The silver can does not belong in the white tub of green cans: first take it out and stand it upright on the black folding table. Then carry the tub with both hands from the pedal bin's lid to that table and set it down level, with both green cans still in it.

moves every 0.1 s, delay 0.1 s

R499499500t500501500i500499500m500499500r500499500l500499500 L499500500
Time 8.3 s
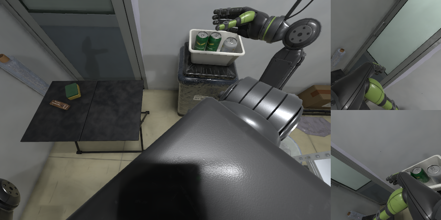C562 R543559364402516513516515598096t515488623i521606624m504606625r487607622l472604602e577615298 L414524313566516574575501433096t515512623i521394624m504394625r487393622l472396602e398590234

R501500503500500497500t500505501i500495501m500495500r500495500l500497502
R503501507500499492500i500493501
R506503513499499487500t500505501m500495500r500495500
R508504517499499484500t500505501m500499500r500497500l500497502 L499499499
R508505519499498482500t500513502i500495501m500498500
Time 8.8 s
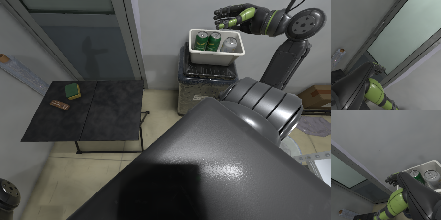C562 R545561368405530512516513598090t515494624i521598625m504601625r488600622l472601604e582611301 L414524313566516574575501434096t515512623i521394624m504394625r487393622l472396602e398590234

R508504520499498481500t500504501i500498500r500499500
R508504520499499480500t500497499i500501500m500498500
R509504519499499480500
R509504518499499480500
R508504518499499480500
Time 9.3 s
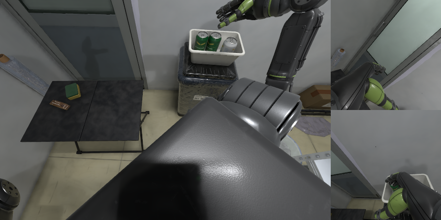C562 R551565379421561508516509598087t515496624i521598626m504599625r488599622l472599605e592597308 L414524312565516574575501434096t515512623i521394624m504394625r487393622l472396602e398590234

R507503517499498481500
R507503516499498481500
R507503515499499481500
R507503514499499480500
R508504513499499480500
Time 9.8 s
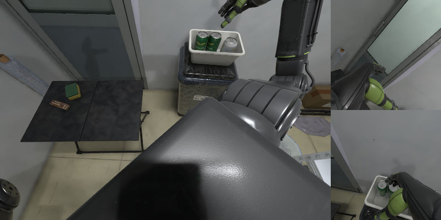C562 R557568387448585504516505599088t515495624i521598626m504599625r488599622l472599605e598583314 L414524312565516574575501434096t515512623i521394624m504394625r487393622l472396602e398590234

R508504513499498481500
R507504512499498481500
R507504511499499480500
R507505510500499480500
R507506510499499481500
